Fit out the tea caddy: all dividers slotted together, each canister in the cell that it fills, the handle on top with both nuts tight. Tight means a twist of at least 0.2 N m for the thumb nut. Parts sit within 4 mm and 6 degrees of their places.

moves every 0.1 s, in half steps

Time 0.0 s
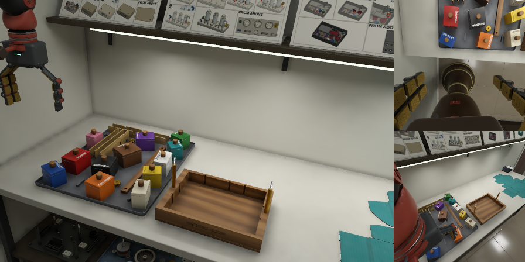C526 R393586453500600500597500476132e364463367

R500498498
B502499497
B507495490
B513489479
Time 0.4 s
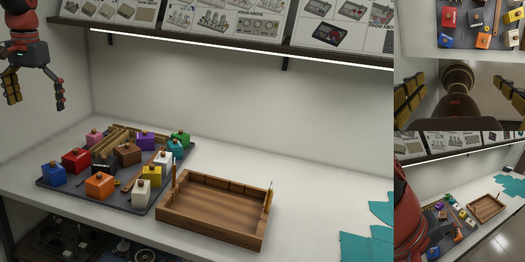C526 R396586453500600500597500474132e365463368

R508498499 B520484468
B526479458
B532474450
B536469443
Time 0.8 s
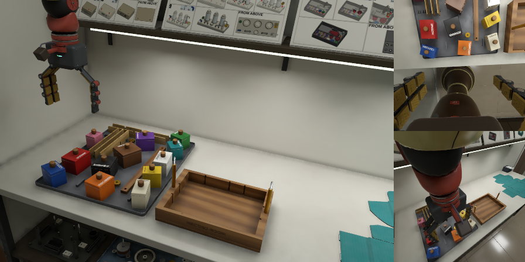C526 R422586456500600500593500463132e380463374

B539467437
B540465434
R498496496 B541464432
B541464433
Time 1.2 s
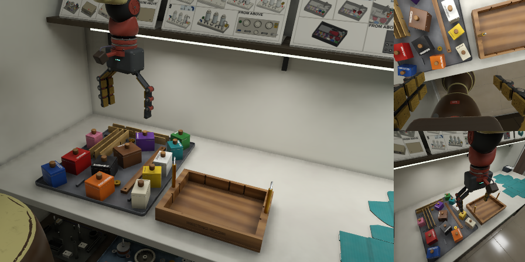C526 R461586453500600500585500447132e403463380

B540466435
B537468440
B534472446
B529476454
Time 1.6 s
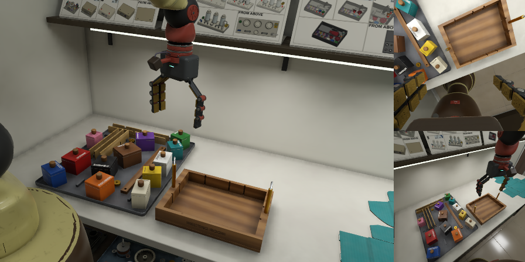C526 R494586444500600500575500434132e426463382

B523481463
B516486474
B510492485
hold
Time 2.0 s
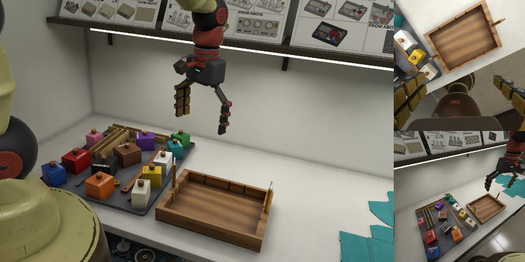C526 R508586439499600500570501429132e437463381

hold
hold
hold
hold
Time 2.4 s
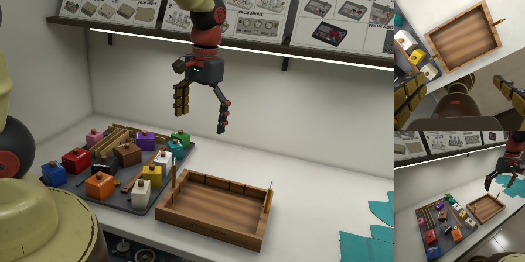C526 R507586439500600500570500429132e438463382

hold
hold
hold
hold
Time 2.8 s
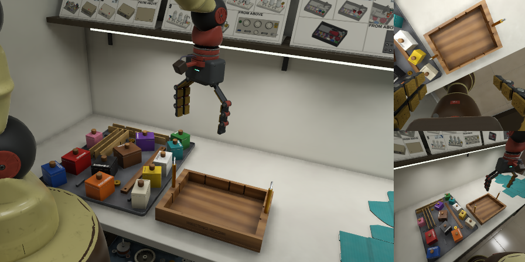C526 R507586439500600500570500429132e438463382

R484504514500494500500
R470514535500486500500
R453526555500476500500
R446530566500472500500
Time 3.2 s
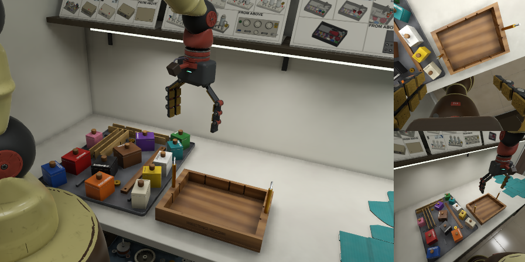C526 R501590447500600499578500437132e438463385

R437532571502470500500
R435532571502470500500
R435532571502470500500
R437530571502470502500
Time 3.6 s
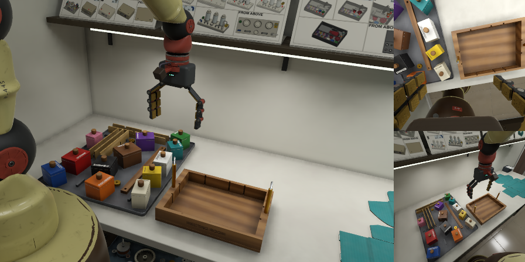C526 R488597463501600499589499455132e438466392

R440532569504470502500
R440536567504470502500
R442534568502470500500
R442532568502470500500
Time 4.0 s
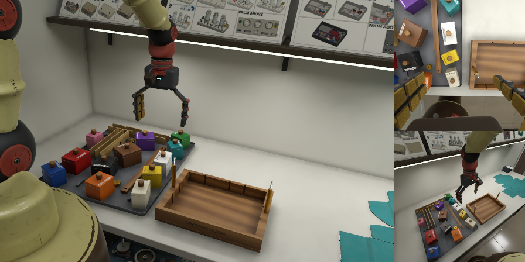C526 R476604477500600499597499474132e438469403

R440530569502470502500
R437532571504470502500
R439530573504470500500
R442528568502470500500
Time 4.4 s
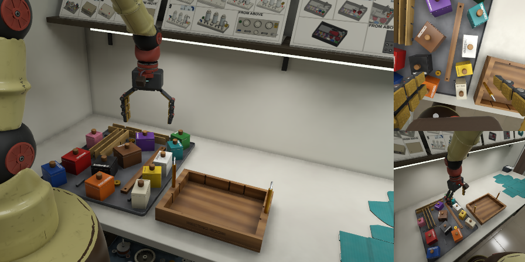C526 R464611492500600499600500495132e436474414

R454520553502476502500
R468512535502484502500
R484504514
R496498502
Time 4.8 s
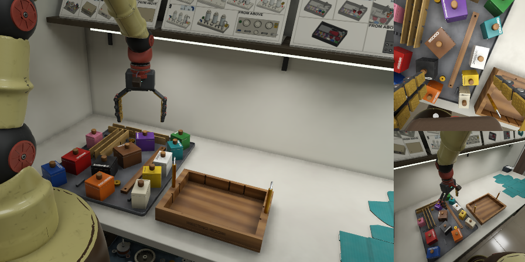C526 R458614499500600499600500505132e434478421

hold
R500496496502500500500
hold
hold
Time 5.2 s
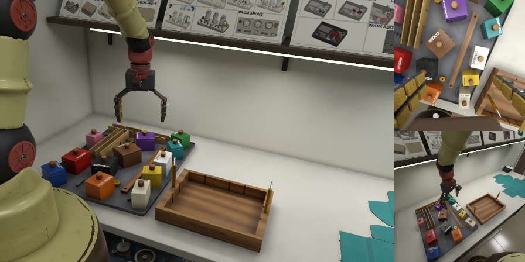C526 R458614499500600500600500505132e434478420

R495502507500492500500
R492508519500482500500
R486518531500472500500
R483524538500466500500
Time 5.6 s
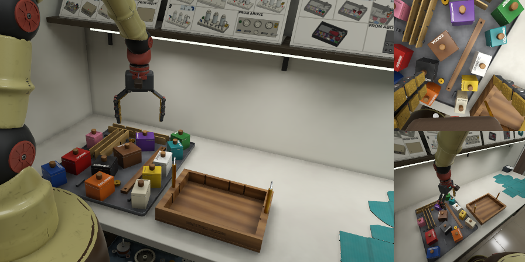C526 R456617503500600500598500519132e434480424

R481528538502462500500
R483528538502462500500
R482528536502464500500
R479528540502464500500
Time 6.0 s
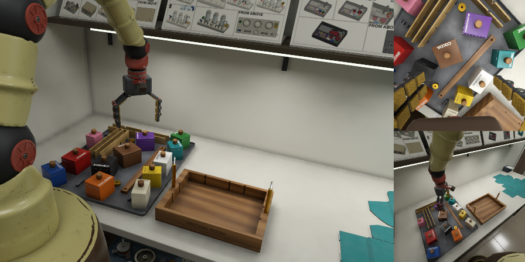C526 R453624512500600499590501543132e434486432

R479528540502464500500
R479526540502464500500
R481522538502464500500
R481520538502464500500
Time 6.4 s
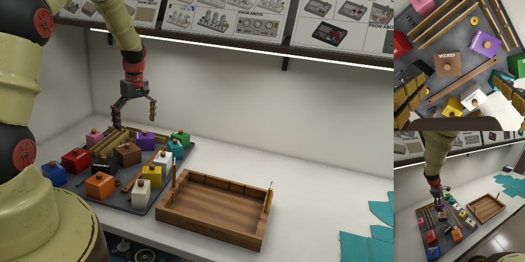C526 R449629520500600500576501565132e433492439

R481518538502464500500
R479516538502462500500
R478512538502462500500
R478510536502464500500
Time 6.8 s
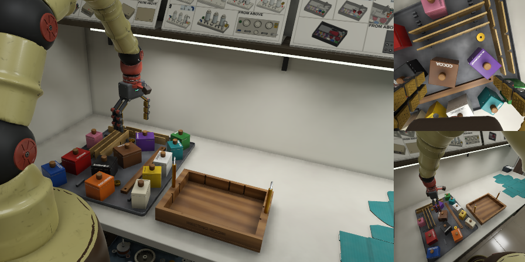C526 R444633529500600500556501583132e431498446

R478508538502464500500
R480510536502466500500
R485508528500472500500
R490504519500482500500
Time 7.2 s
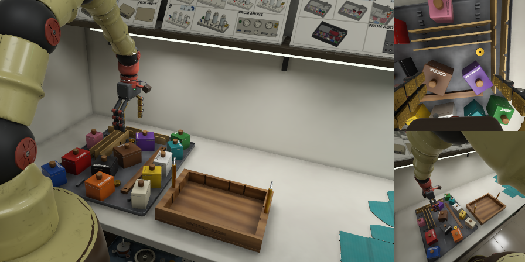C526 R441636536500600499537501593132e429503451

R495498507502490500500
R498496500
hold
hold
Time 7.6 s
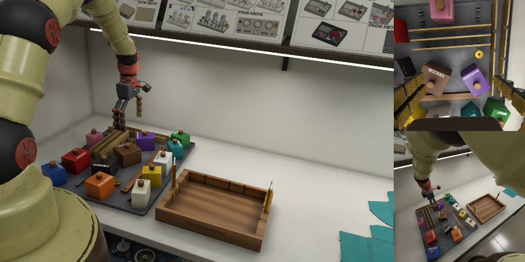C526 R440636537500600500534500594132e429504451

hold
hold
hold
R501494494
R501492494
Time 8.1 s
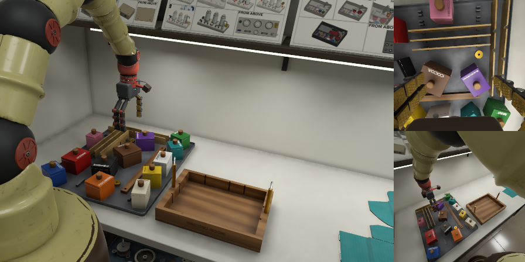C526 R440636537499600500534500594132e429504451

hold
hold
hold
R501500510500500500484
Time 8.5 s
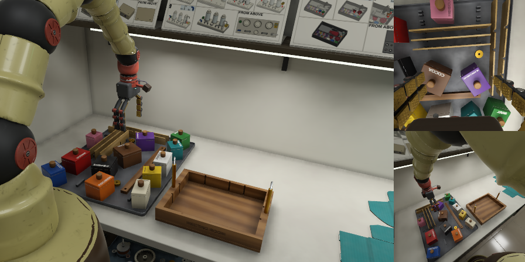C526 R441635536499600500535500594132e429504451

R501502524500500500460
R500506536500500500460
R499508544500498498460
R499510546
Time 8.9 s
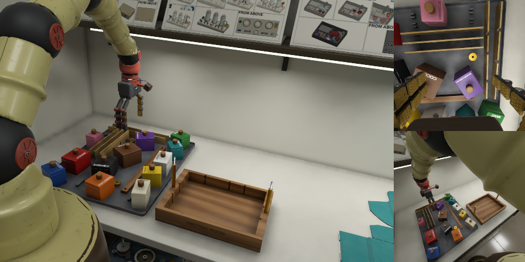C526 R441637543500600499534501594125e429509456

R500508550502498498460
R500508548502500500460
R501512546502500500460
R501516544502500500460
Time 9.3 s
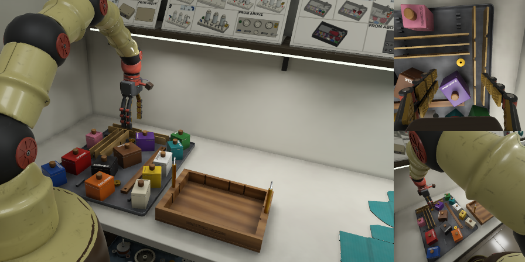C526 R441640554500600499534501594088e429519462

R501522542502498500460
R501524540502498500460
R500526536502500500460
R501520528502500500460
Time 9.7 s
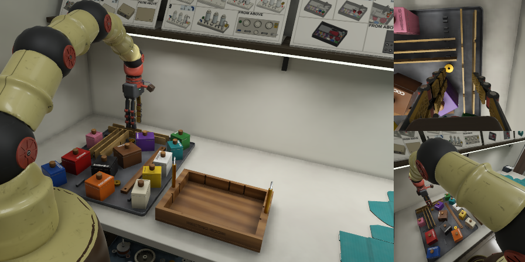C526 R441645563500600499533501594051e429530468

R500514516502500500467
R501504506
hold
hold
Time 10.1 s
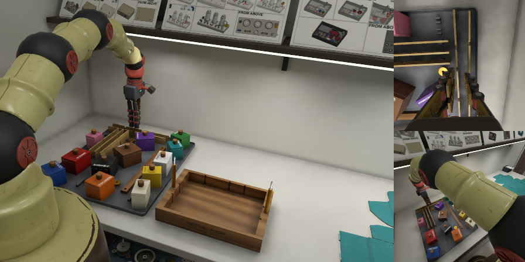C526 R441647566500600500533500594017e430534469

hold
hold
hold
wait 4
R499494494
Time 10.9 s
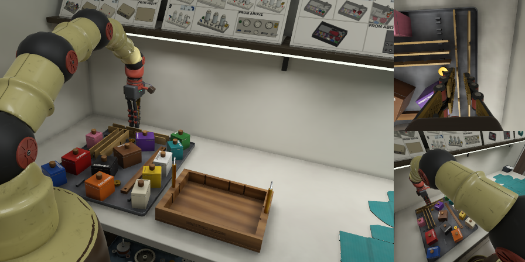C526 R441648566500600500533500594018e430534469

hold
hold
hold
R500502496
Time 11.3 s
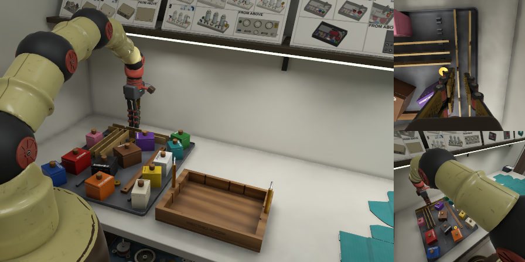C526 R441647565500600500533500594018e429534469

R501510494
R503518490500498498500
R503522490
R501526490
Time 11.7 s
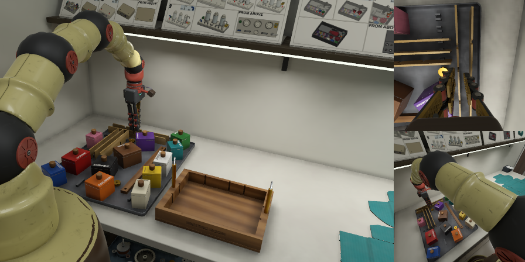C526 R441652565501600500532500595018e430535469

R501528494500500500500
R501526494
R500524496
R500516496
